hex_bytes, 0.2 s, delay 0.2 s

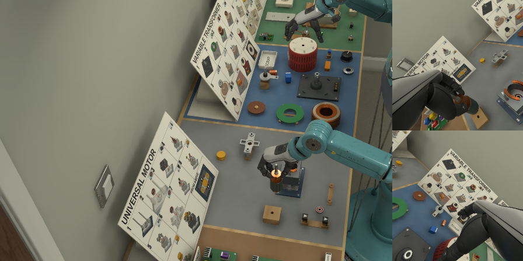R 271 1231 1596, 0 100 0, -97 0 26, 96, tips 15 -12 123, 21 106 124, 4 106 125. L 112 1248 1000, -1 100 0, 96 1 -29, 19, tips 16 -30 124, 25 -63 125, 6 -65 125. Base. Camera 2280, -7 72 69, 100 10 0

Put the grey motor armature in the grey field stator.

800800800800800800000800800800800800800800800800A0584575F8017FC8BDF38800800800800800800800800800800800800
